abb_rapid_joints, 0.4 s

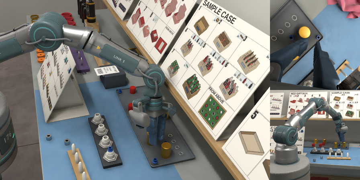R joints 3 59 59 -18 59 -135, 764 -100 82, 5 -26 -96, -63 -76 17, 22. Torso joints 167. Base. Camera 713 -993 881, -2 84 -54, 100 4 2
MoveAbsJ [2.8,59.1,59.2,-17.5,58.8,-135.5], vmax, fine, tool0;
g_MoveTo 22.0;
Set_torso [166.6];
Set_base [0.0,0.0,0.0];

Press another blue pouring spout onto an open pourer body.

MoveAbsJ [-0.2,58.2,63.2,-26.3,51.6,-136.2], vmax, fine, tool0;
Set_base [0.2,0.0,0.0];
